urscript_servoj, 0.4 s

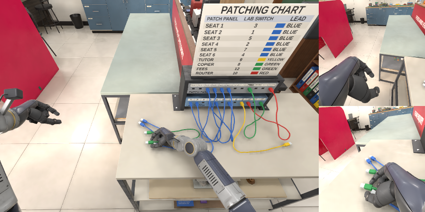R joints 43 15 -70 83 45 -38 21, 488 33 833, -6 71 -71, 100 9 0, 10, tips 16 29 124, 15 64 125, 6 43 74, -10 40 66, -22 39 59. L joints 71 33 -33 114 45 -94 31, 457 370 1063, 28 -45 -85, -85 -53 0, 15, tips 15 -26 124, 15 -68 126, 6 -43 74, -10 -40 66, -21 -39 60. Torso joints 632. Base. Head 0 47. Camera 112 1 1493, 68 0 -73, 0 -100 0
servoj([0.7449, 0.2639, -1.2250, 1.4406, 0.7771, -0.6646, 0.3741]) # right
rq_move(228) # right
set_thumb([0.016, 0.029, 0.124]) # right
set_index([0.015, 0.064, 0.125]) # right
set_middle([0.006, 0.043, 0.074]) # right
set_ring([-0.010, 0.040, 0.066]) # right
set_little([-0.022, 0.039, 0.059]) # right
servoj([1.2349, 0.5819, -0.5777, 1.9834, 0.7788, -1.6417, 0.5395]) # left
rq_move(215) # left
set_thumb([0.015, -0.026, 0.124]) # left
set_index([0.015, -0.068, 0.126]) # left
set_middle([0.006, -0.043, 0.074]) # left
set_ring([-0.010, -0.040, 0.066]) # left
set_little([-0.021, -0.039, 0.060]) # left
set_torso([0.632])
set_base([0.000, 0.000, 0.0000])
set_head([-0.0006, 0.8204])

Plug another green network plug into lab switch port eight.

servoj([0.7329, 0.2659, -1.2246, 1.4211, 0.7808, -0.6483, 0.3710]) # right
rq_move(255) # right
set_thumb([0.015, 0.035, 0.125]) # right
set_index([0.016, 0.058, 0.126]) # right
set_middle([0.006, 0.043, 0.075]) # right
set_little([-0.021, 0.039, 0.060]) # right
servoj([1.2325, 0.5840, -0.5784, 1.9794, 0.7778, -1.6400, 0.5404]) # left
rq_move(214) # left
set_thumb([0.015, -0.025, 0.124]) # left
set_middle([0.006, -0.043, 0.075]) # left
set_base([0.000, 0.000, 0.0001])
set_head([-0.0035, 0.8187])
